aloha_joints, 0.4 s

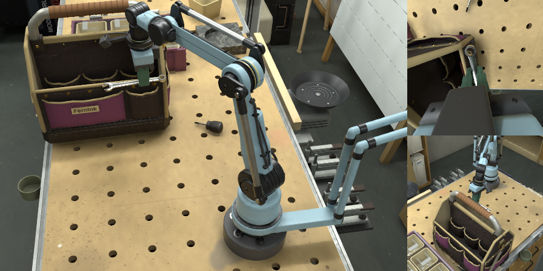R joints -33 19 92 -4 84 118, 389 234 227, 13 1 -99, -99 -8 -13, 12. Camera -702 251 1030, 72 -12 -68, -16 -99 1
[-0.572, 0.324, 1.602, -0.064, 1.459, 2.068, 0.13]

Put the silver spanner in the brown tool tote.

[-0.641, 0.748, 1.375, -0.069, 1.465, 2.188, 0.00]
